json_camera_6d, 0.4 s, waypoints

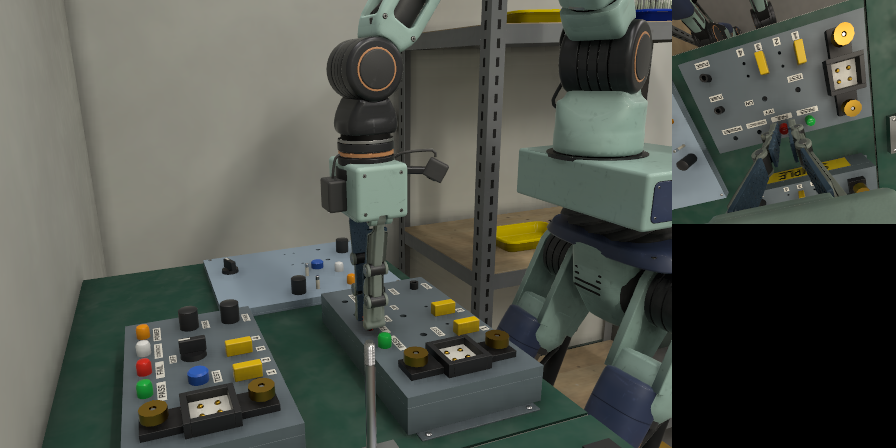R 41 102 682, 4 96 28, 33 25 -91, 14. Base. Camera 348, -3 -96 -28
{"arm": {"position": [0.041, 0.102, 0.682], "rotation": [0.944, -0.125, 0.305, 0.327, 0.248, -0.912], "gripper": 0.014}, "base": [0.000, 0.000, 0.000]}

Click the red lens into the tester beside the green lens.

{"arm": {"position": [0.041, 0.105, 0.683], "rotation": [0.944, -0.124, 0.304, 0.326, 0.249, -0.912], "gripper": 0.000}, "base": [0.000, 0.000, 0.000]}
